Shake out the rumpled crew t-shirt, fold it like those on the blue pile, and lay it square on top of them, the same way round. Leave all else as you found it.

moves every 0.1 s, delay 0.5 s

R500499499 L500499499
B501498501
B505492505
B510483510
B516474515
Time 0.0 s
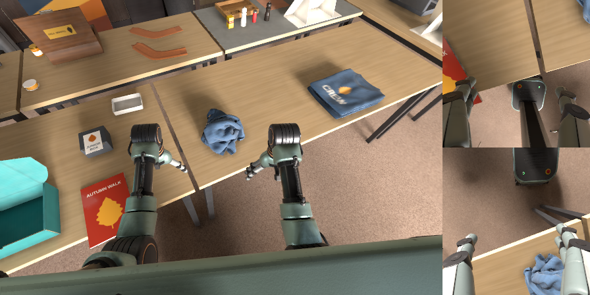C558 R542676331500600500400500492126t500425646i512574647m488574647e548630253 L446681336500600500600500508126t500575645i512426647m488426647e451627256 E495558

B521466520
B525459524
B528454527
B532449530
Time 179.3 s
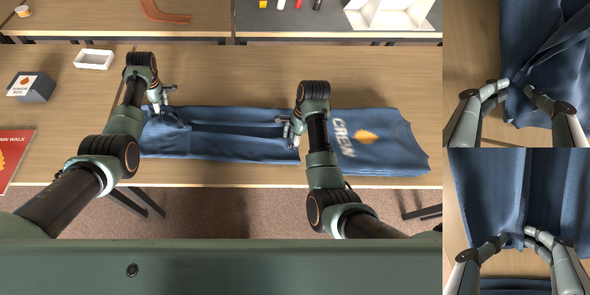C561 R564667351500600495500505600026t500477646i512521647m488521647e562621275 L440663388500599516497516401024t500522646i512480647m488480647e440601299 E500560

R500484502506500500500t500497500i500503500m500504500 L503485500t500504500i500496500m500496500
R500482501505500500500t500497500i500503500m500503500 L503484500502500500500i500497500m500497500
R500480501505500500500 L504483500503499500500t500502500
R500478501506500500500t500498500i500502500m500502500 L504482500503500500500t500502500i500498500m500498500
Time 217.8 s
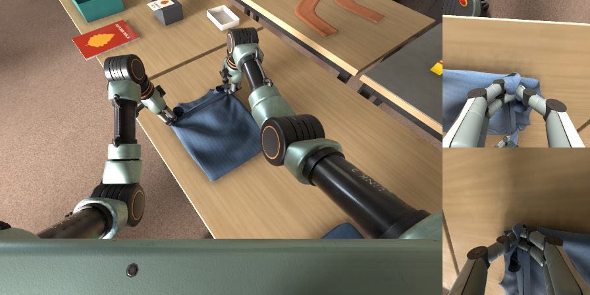C561 R506644397487595529557531424000t500493644i512505645m488507646e534589302 L455644360523596515442501581000t500506643i512492646m488492646e441619278 E500560

R499496500t500493500i500507500m500508500 L500497500t500507500i500492500m500493500
Rt500494500i500505500m500506500 L500497500t500504500m500495500
R500496498t500494500i500506500m500506500 L500496500501500500500t500505500i500495500m500494500
R500494498 L500494499503499499500m500496500
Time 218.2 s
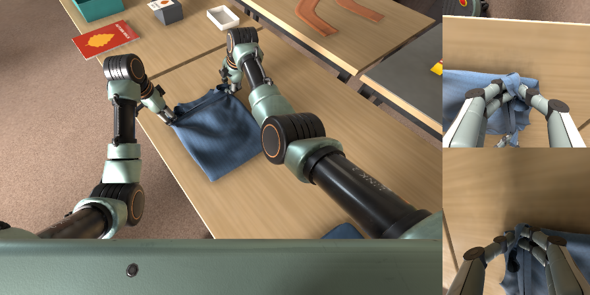C561 R506644397487595529557531424007t500487645i512512646m488511646e534588303 L455644361523596515442501581008t500513645i512488646m488488646e441619278 E500560

R500492499499500500500t500495500i500506500m500505500 L500492499504499498500t500505500i500495500m500495500
R500489499i500504500m500504500 L500490499504500497500
R501487499t500495500i500505500m500505500 L500488499504500497500t500505500i500495500m500495500
R500485499 L500485499504499497500
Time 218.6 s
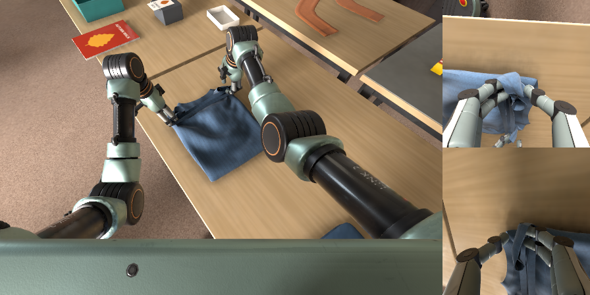C561 R505643398487595529557531424024t500479645i512520646m488520646e534587303 L455643361523596515442501581025t500522645i512479646m488480647e441619279 E500560

R500483499499500500500t500495500i500505500m500505500 L500483499504499498500t500505500i500495500m500495500
R501481499 L500481499504499498500
R501484499 L500484499503500498500
R501491498 L500491499
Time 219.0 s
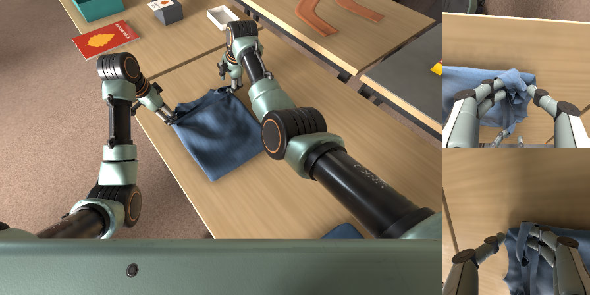C561 R505639398487595528557530424035t500473646i512526647m488525647e534585304 L455640361526594521441499581035t500527646i512474647m488474647e439620278 E500560

hold
hold
hold
R501499499
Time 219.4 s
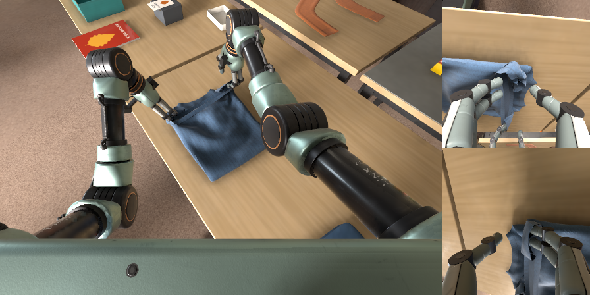C561 R505632398487595527557529423045t500468646i512531647m488530647e533583305 L454633361529592527440496580045t500532646i512470647m488470647e437620277 E500560

hold
hold
hold
hold
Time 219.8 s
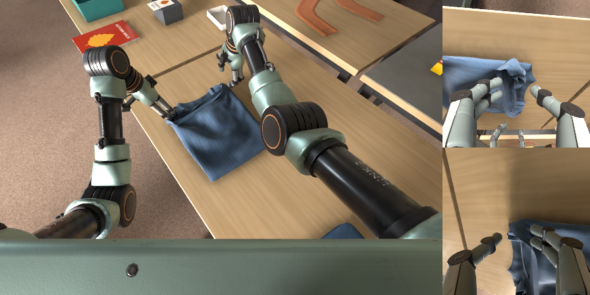C561 R505631398487595527557529423046t500468646i512531647m488531647e533583305 L454631361530592527440496580046t500532646i512469647m488469647e436619278 E500560

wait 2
L504501498500499501500t500503500i500497500m500497500
L508504496499499502500t500504500i500496500m500496500
L510506495499500503500t500506500i500494500m500494500
L509506496499500504500t500503500i500497500m500496500
L508506497499500504500t500506500i500493500m500493500
L507507498499500504500t500504500i500496500m500496500
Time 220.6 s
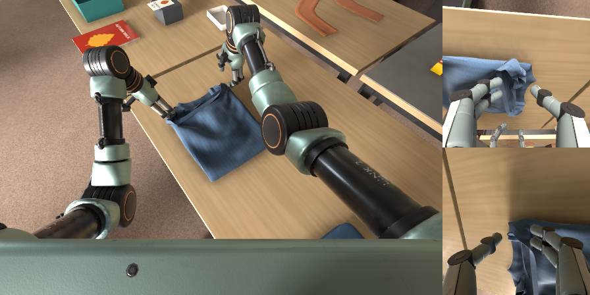C561 R505631398487595527557529423046t500468646i512531647m488531647e533583305 L454632361530592527440496580046t500532646i512469647m488469647e436619278 E500560

L506508499499499504500t500507500i500492500m500493500
L505508499499499503500t500504500i500497500m500497500
L503509499498500504500t500506500i500494500m500494500
L502511500497500504500
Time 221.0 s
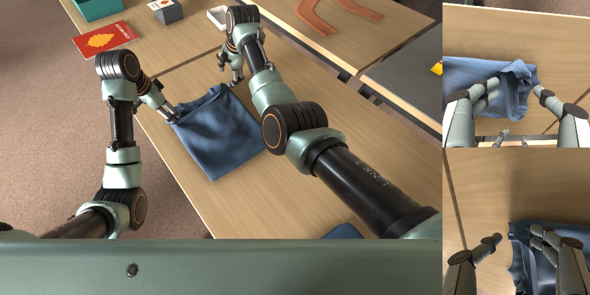C561 R505631398487595527557529423046t500468646i512531647m488531647e533583305 L458635360525593526440494580056t500537646i512464647m488464647e443620276 E500560

L502512501497500504500t500506500i500494500m500494500
L502512500497500504500t500504500
L502509500498500504500t500505500i500495500m500495500
L502507501498500504500t500503500
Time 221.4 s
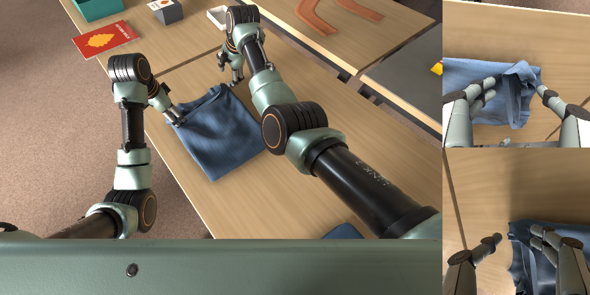C561 R505631398487595527557529423046t500468646i512531647m488531647e533583305 L460638360520595524440493579069t500544646i512458647m488458647e448620276 E500560

L500503502499500504500
L498500504499500504500
L495498508500499503500
L492499511500499503500
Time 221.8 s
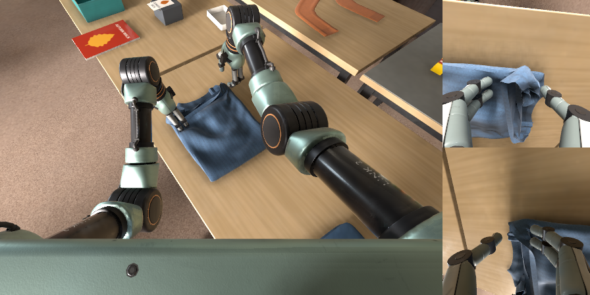C561 R505631398487595527557529423046t500468646i512531647m488531647e533583305 L460644360514597519440493580080t500549646i512452647m488452647e452620276 E500560

L490499513500500503500
L490498515500500503500
L490498515500500503500
L490498514500500503500
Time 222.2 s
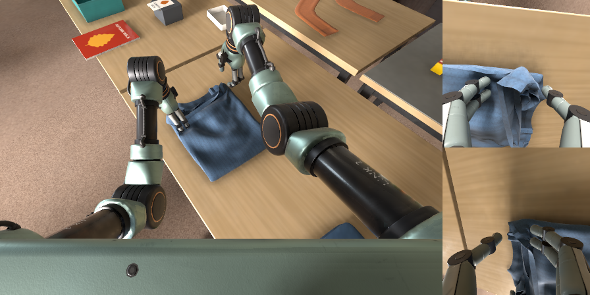C561 R505631398487595527557529423046t500468646i512531647m488531647e533583305 L460645362509598517441491580085t500552646i512449647m488449647e454618277 E500560

L491498513501500503500
L491498513
L491499513
L490499513500499501500
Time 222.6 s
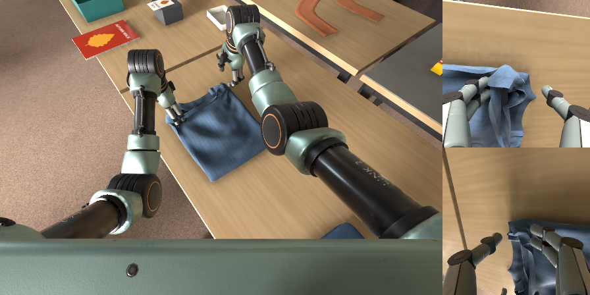C561 R505631398487595527557529423046t500468646i512531647m488531647e533583305 L456645368505598517440489580085t500552646i512449647m488449647e451615282 E500560

L490499513
L492498512501500501500m500501499
L494498509
L495498507501500501500i500501500
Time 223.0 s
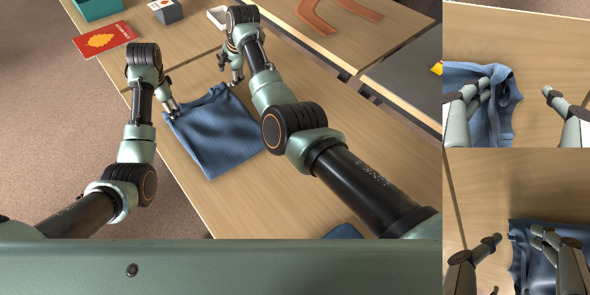C561 R505631398487595527557529423046t500468646i512531647m488531647e533583305 L452645373502598517441487580086t500552646i512449647m488449647e449612287 E500560

L497495504501500500500m500502500
L498491502502500498500i500500499
L498485500503500496500t500496500i500502500m500505501
L497480499503500496500t500498500m500502501
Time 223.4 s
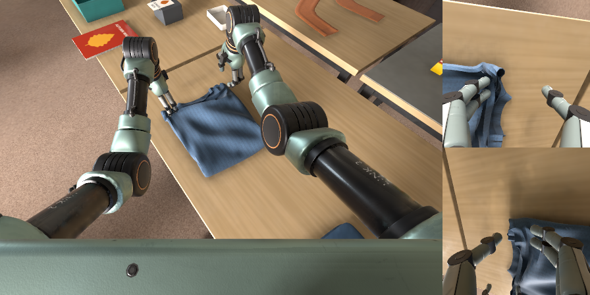C561 R505631398487595527557529423046t500468646i512531647m488531647e533583305 L448645380500598517441486579086t500552646i512449647m488449646e446608292 E500560

L498477499503500497500t500497500i500503500m500503500
L499476499502500497500t500501500i500501500m500499500
L500484499501500498500t500501500
Lm500499500
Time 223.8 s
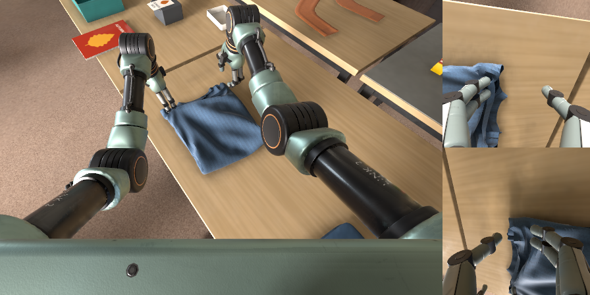C561 R505631398487595527557529423046t500468646i512531647m488531647e533583305 L446643382502598519440486579085t500552646i512450646m488450646e444607294 E500560

hold
hold
R501499497500493498500i500501500m500501500 L502500497500493497500
R501499495500485497500t500499500m500502500 L504500494500486495500
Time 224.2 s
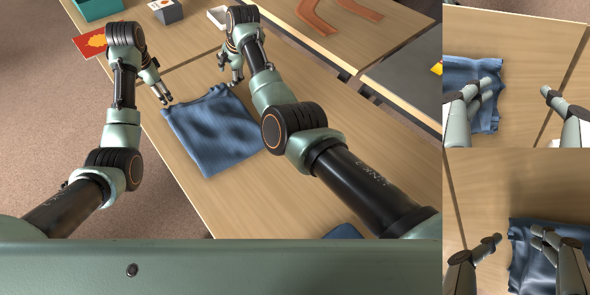C561 R505631398487595527557529423046t500468646i512531647m488531647e533583305 L446634382507597523440486578081t500550646i512452646m488452647e442606294 E500560

R500499494500483496500 L505500493499483494500
R500499494500483496500t500498500i500502500m500502500 L505500493499483494500
R500499494500482496500 L504500493500483494500
R501499494500482496500t500498500i500502500 L504500493500482494500
R501499494501483495500m500501500 L505500493499483493500
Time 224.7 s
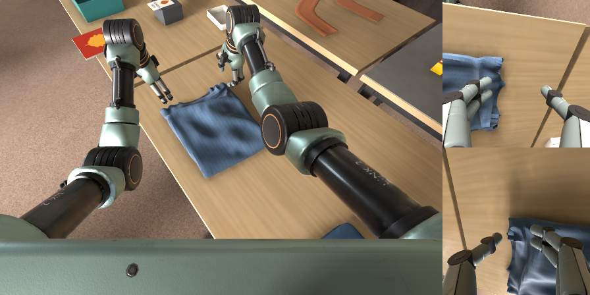C561 R505632398487596526560529426047t500468646i512531647m488531647e533583305 L446633382508597523436487576082t500550646i512452646m488451647e441606294 E500560

R501499495501483495500t500498500i500502500m500502500 L505500493499483493500
R501500494500483496500 L505500493499483494500
R501499494500482497500m500502500 L505500493498483494500
R501499494500482497500t500499500i500501500 L505499493498484493500
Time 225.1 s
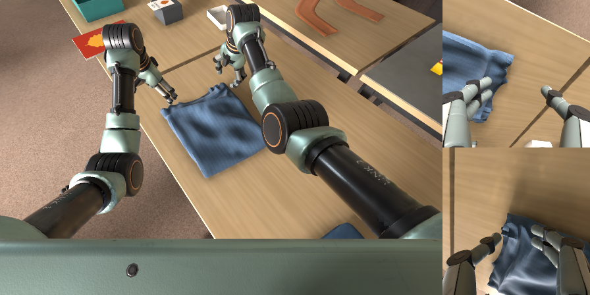C561 R505632396486596523579524444050t500466646i512533647m488533647e534582305 L448634379510596525419494558082t500550646i512452646m488451647e441609292 E500560

R501499495500483497500t500498500i500502500m500502500 L504500492499484493500
R501499495500483497500 L504500492499483493500
R501498494500482497500t500498500i500502500 L504499492498483493500
R501498494500483497500m500501500 L505499492498483493500
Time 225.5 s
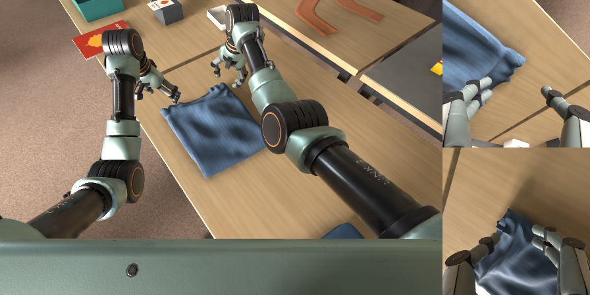C561 R505632394487597520592519466053t500464645i512534647m488534647e533582305 L450634377513596526406503535082t500550646i512452646m488451647e442612289 E500560

R501499495500483497500i500502500m500502500 L505499492498483494500
R501499494500483497500t500499500i500501500 L505499492498484493500
R501498494500482498500t500498500i500502500m500502500 L504499492498484493500
R500498494500482498500i500501500 L504499492497483493500
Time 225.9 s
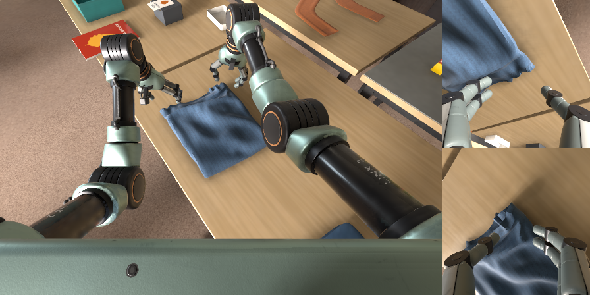C561 R505632393487598517598515488055t500463645i512535647m488536646e534582306 L451635374515595528402512514082t500550646i512452646m488451647e442614286 E500560

R501499495500482498500t500498500i500502500m500502500 L504499492497484493500
R501499494499483498500 L504499492498484493500
R501498494499483499500i500502500 L504498492498484493500
R501498494500482499500t500499500 L504498492497484493500
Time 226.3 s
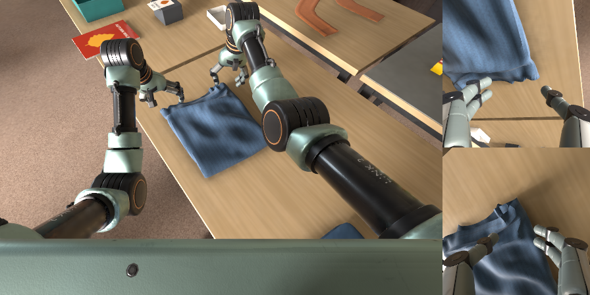C561 R505632391488598513598510517058t500462645i512537646m488537646e533581306 L453635371518594529404523486082t500550646i512452646m488451647e442616283 E500560

R501499494500482498500t500498500i500502500m500502500 L504499491497484492500
R501499494500482498500i500501500 L504499491497484492500
R501498494500482499500t500498500i500502500 L504498492497484493500
R501498494500483500500i500501500 L504498492497484493500
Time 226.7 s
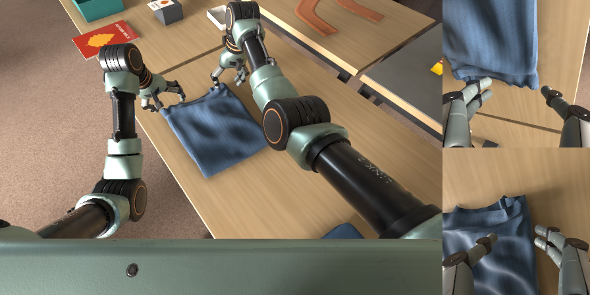C561 R506632389488599509590507542062t500460645i512539646m488539646e534580306 L455634368521593531413532462082t500550646i512452646m488451647e443618280 E500560

R501499494500483500500i500502500m500502500 L504498491496484492500
R501499494500482499500t500499500 L504498491496484492500
R501498494500482499500t500498500i500502500 L504498491497484492500
R501497494500482499500 L504498491497484492500
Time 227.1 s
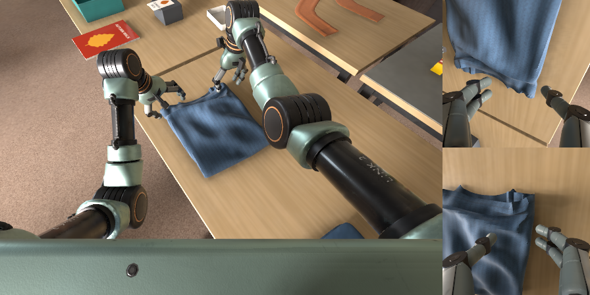C561 R506632387488599506578506562064t500459645i512540646m488540646e534579307 L456634365523592532427538443082t500550646i512452646m488451647e443620277 E500560

R501498495500482500500t500498500m500502500 L504498491496484492500
R501498495500483500500i500501500 L504497491496485493500
R501498494500482500500i500502500 L504498491496485492500
R501498494499482500500t500499500 L503498491496485492500
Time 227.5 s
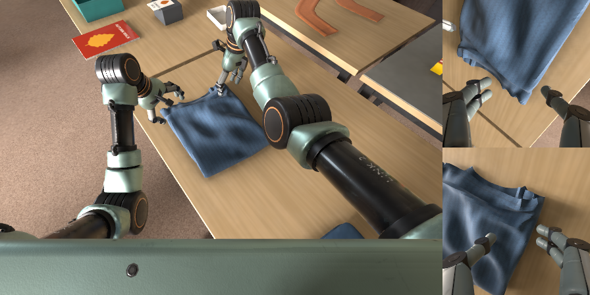C561 R506632385488599502557505582067t500457645i512542646m488542646e534580307 L458634362526591533450542424082t500550646i512452646m488451647e443621274 E500560

R501498494499483501500t500498500i500502500m500502500 L503497491495484492500
R501498494500483501500 L503497490495484492500
R501499494500482501500t500498500i500502500m500502500 L504497490495484492500
R501498494500482500500 L504497491496485492500
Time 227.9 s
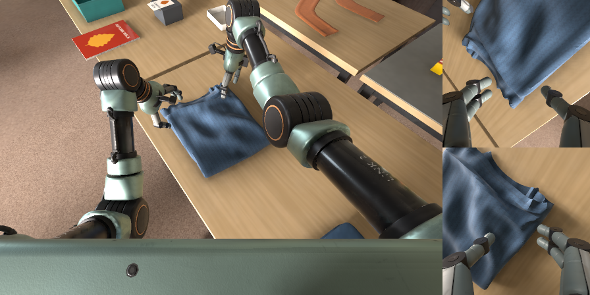C561 R506631384488599499536505593070t500456645i512543646m488543646e534579307 L460633359528590534472542414082t500550646i512452646m488451647e444623271 E500560

R502497494500482500500m500502500 L504497491496485492500
R501498494499482501500t500499500i500501500m500501500 L504497490495485492500
R501498494499482502500t500498500i500502500m500502500 L504497490495485491500
R502498494500482502500 L503497490495485491500
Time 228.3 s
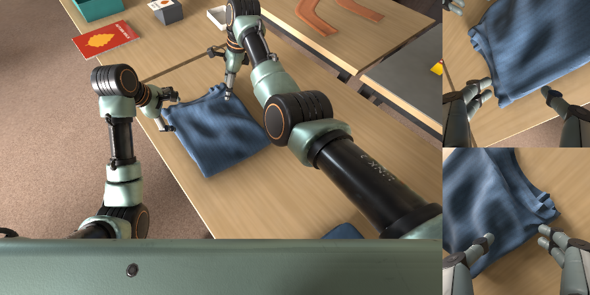C561 R506631382488599495507506600074t500454645i512545646m488545646e534579307 L461633355531588535501537407082t500550646i512452646m488451647e444625267 E500560

R501497494500482502500t500498500i500502500m500502500 L503497490494484491500
R501497494500482502500 L503496490494485492500
R501498494499482502500 L504496490495485492500
R501498494499482502500t500499500i500501500m500501500 L504496490495485491500
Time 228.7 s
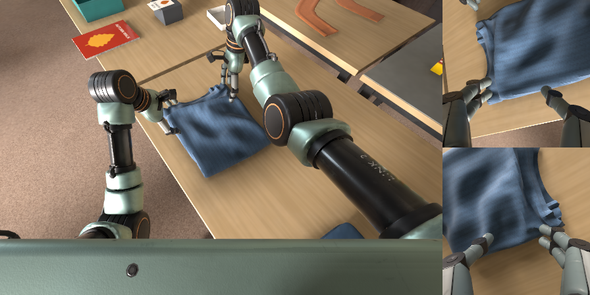C561 R506630380489599492480506598076t500453645i512546646m488546646e534578308 L463632351533587537526529408082t500550646i512452646m488451647e445626264 E500560

R501497495500484502500 L503497490495486492500
R501498496500490501500 L501498494497491495500
L501498497
hold
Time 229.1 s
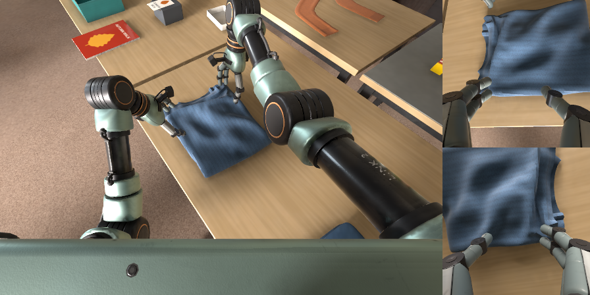C561 R507630378489599489455505589080t500451645i512548646m488548646e534578308 L464631347536586537549517414082t500550646i512452646m488451647e445627261 E500560

hold
B501501500
B507506498
B519514494
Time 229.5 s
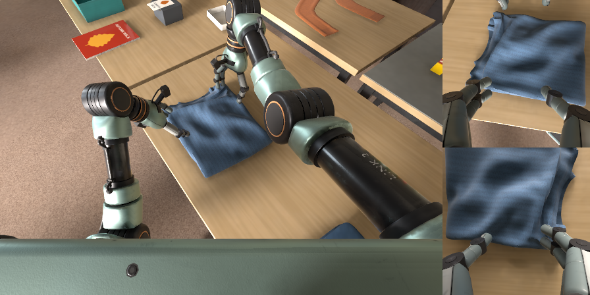C561 R507630377490598486437505578081t500450645i512548646m488548646e534577308 L465630344537584539565506424082t500550646i512452646m488451647e445628258 E500560

R499500500 B532523490
B541530487
B543532487
B538529488
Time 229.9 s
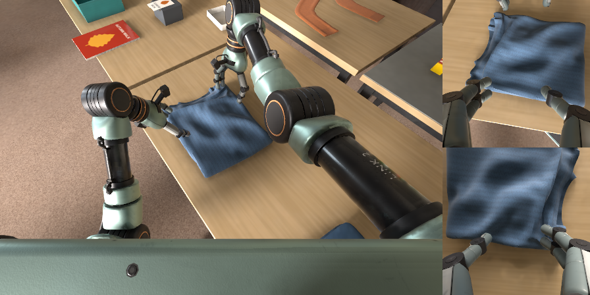C561 R507629377490598485437505577081t500450645i512548646m488548646e534577308 L465629344538584539566506425082t500550646i512452646m488451647e445628258 E500560

B530523490
B518514494
hold
hold
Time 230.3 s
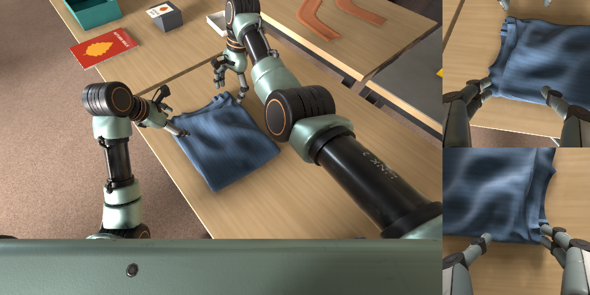C561 R506629377490598485437505577081t500450645i512548646m488548646e533576310 L465629345537584539566506425082t500550646i512452646m488451647e444628259 E500560

L502498498
hold
hold
hold
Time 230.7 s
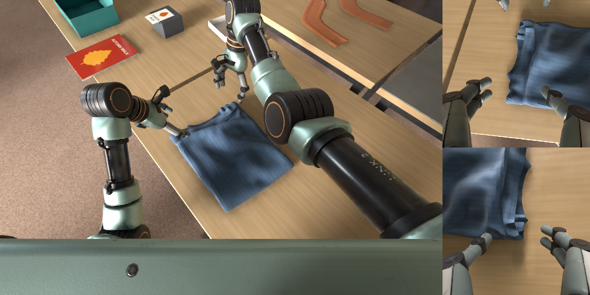C561 R507630376490598485437506577081t500450645i512548646m488548646e535577306 L465630343538584539566505425082t500550646i512452646m488451647e447628256 E500560

hold
hold
hold
hold
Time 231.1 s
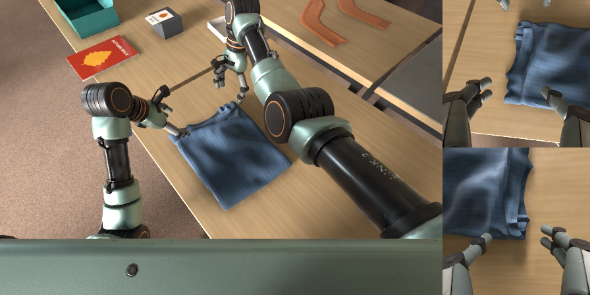C561 R507629377490598485437505577081t500450645i512548646m488548646e534577309 L465629344538584539566506425082t500550646i512452646m488451647e445628258 E500560

R501505498 L498508503497500502500
R501510498501500500500 L496517506495501504500
R502513498 L496520506493501505500
R501512498501500500500 L497518505493501505500
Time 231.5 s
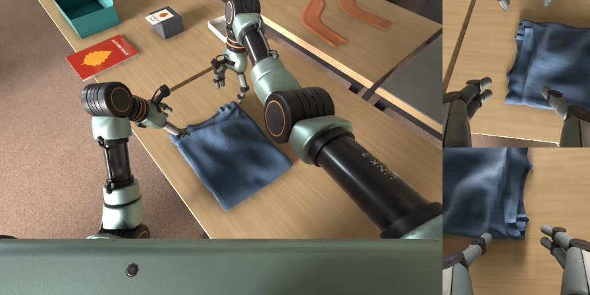C561 R507630376490598485437505577081t500450645i512548646m488548646e534577308 L465629344538584539566506425082t500550646i512452646m488451647e445628258 E500560

R502512497 L498517504494501505500
R501511497502500499500 L498515504494501506500
R501510498 L498514502494501506500
R501510498 L499512501494501505500
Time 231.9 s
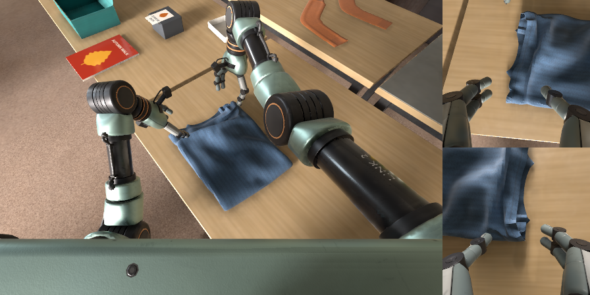C561 R507633376490598486437505577081t500450645i512548646m488548646e534578308 L464634346535587534565504424082t500550646i512452646m488451647e445628259 E500560

R502510498501500500500 L500511500495501503500
R501510498 L501511499496500502500
R501509498502500500500 L501509498
R501508498 L502506498498500501500
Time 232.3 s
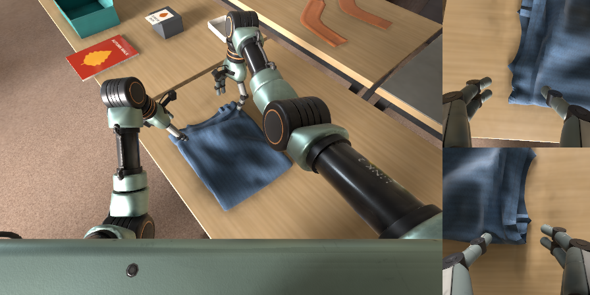C561 R507638376491599488437504577081t500450645i512548646m488548646e534581306 L462642348528593525564501423082t500550646i512452646m488451647e447626263 E500560

R500508497 L503504496499501500500
R501508498501500500500 L504501495500501499500
R501507498 L505500493501500498500
R501506498501500499500 L506500492500500497500
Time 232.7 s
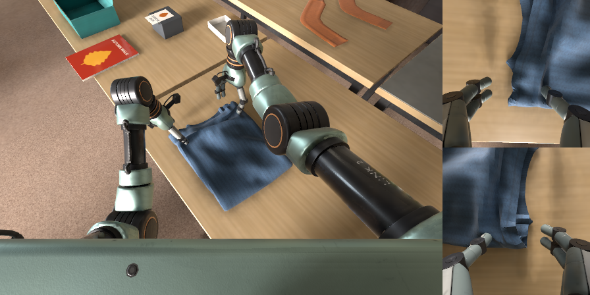C561 R507642376491599488437503577081t500450645i512548646m488548646e534583305 L462647348525595518563499422082t500550646i512452646m488451647e449625265 E500560

R500506498 L506500492500501497500
R500506498 L504500494
R500505499500500499500 L503502496
R501505499 L502503498
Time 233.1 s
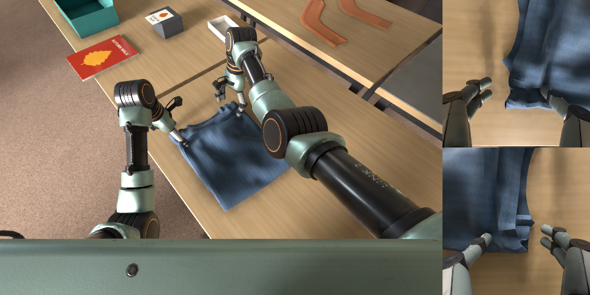C561 R508646376491599490437502577081t500450645i512548646m488548646e534585304 L463649346525595517562498422082t500550646i512452646m488451647e450625264 E500560

R501505499 L501505498
R501506498501500500500 L500505499499500501500
L500505499
R501505499 L500505499
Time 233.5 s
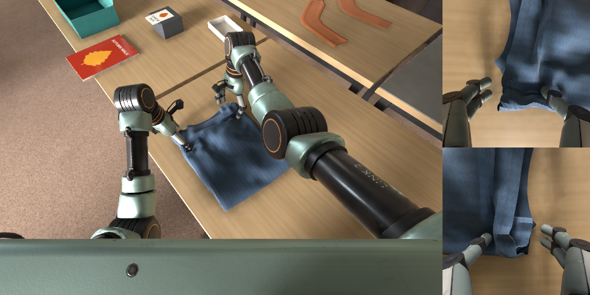C561 R508650376492599491437502577081t500450645i512548646m488548646e534585304 L465649344528594517562496421082t500550646i512452646m488451647e451626261 E500560

hold
hold
Rt500501501i500499500m500499500 Lt500499500i500501500m500501501
R501505498t500505500i500496500m500496500 L501505498t500495500i500504500m500505501
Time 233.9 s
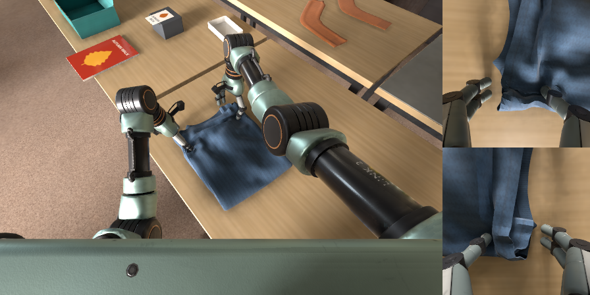C561 R508651376493599491437503577081t500450645i512548646m488548646e534584306 L466650344527595517561496421081t500550646i512452646m488451646e452626261 E500560

R502505498500500500500t500514500i500490500m500490500 Lt500486499i500511500m500511500
Rt500519499i500486500m500486500 Lt500482499i500514500m500515500
R501505498t500526496i500481498m500480498 L501505498t500476496i500518498m500523498
Rt500525495i500482497m500480497 L501505498t500476495i500519497m500526497
R500505499t500519497i500486498m500485498 L501505498t500484497i500513498m500519498
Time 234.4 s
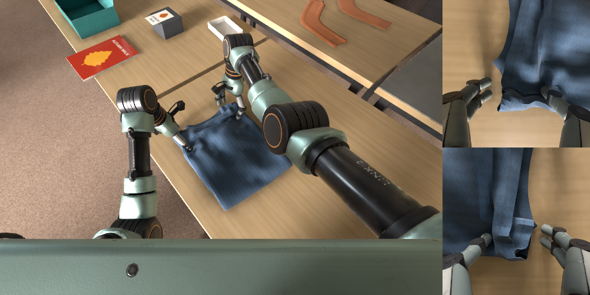C561 R508651376494599491437503577081t500450645i512548646m488548646e534583306 L466650344527595517561497421081t500550646i512452646m488452646e452626262 E500560

R500504499t500509499i500493499m500492499 L501504498499500499500t500493500m500510500
Rt500500502i500500501m500500501 Lt500502502i500499501m500501501
R500504498t500493503i500505502m500506502 L500503499499500499500t500508503i500495502m500495502
R501504498t500488504i500510502m500510502 Lt500513503i500490502m500490502
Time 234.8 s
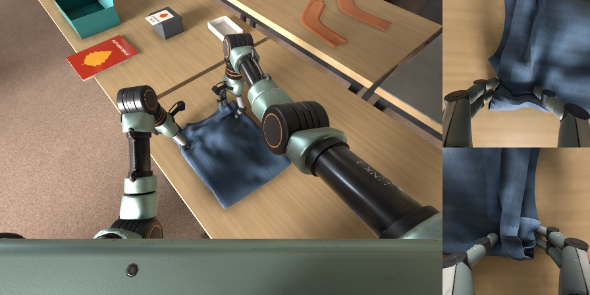C561 R508651376494599490437504578061t500461645i512538646m488539646e534584306 L466650344527595517561497421061t500537645i512463646m488457646e452626261 E500560

R501505498500500500500t500490503i500507501m500506501 Lt500511503i500494502m500492503
R502505497t500490503i500505501 L501504498t500510503i500497501m500491503
Rt500495502i500501500 Lt500504501m500495502
R502506497t500500501i500497500m500497500 Lt500498500i500503499m500499501
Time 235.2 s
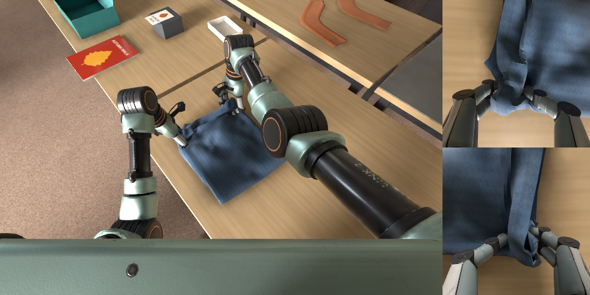C561 R508651376494599490437504578028t500478642i512523644m488523644e534585305 L466651343528595516561496421027t500521642i512476644m488476644e452626261 E500560

R502506497t500506500i500493499m500494499 Lt500493499i500506499m500503501
Rt500513497i500487497m500488497 L501505498t500486497i500511497m500508499
R501506497500500500500t500521493i500481495m500482495 Lt500479494i500516496m500515497
Rt500521492i500482495m500482495 L501505498499500499500t500477492i500518495m500519495
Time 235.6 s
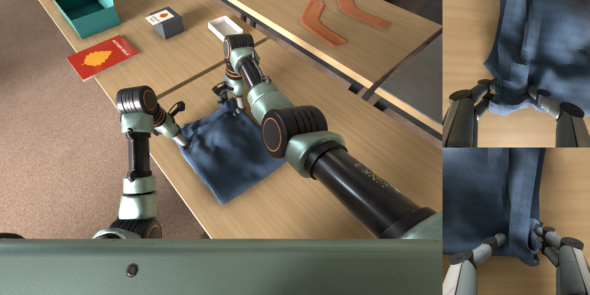C561 R508651376494599491437504578041t500473644i512531646m488531646e534585305 L466651343529594516561495421041t500529645i512469647m488475645e452626261 E500560

R500505499500499500500t500517494i500486497m500486497 Lt500482493i500515496m500516495
Rt500510498 Lt500488496i500510498m500511497
R501503498500500500500t500507499i500492499m500494500 L500503499t500491498m500510498
Rt500507499 Lt500492498i500507499m500509498
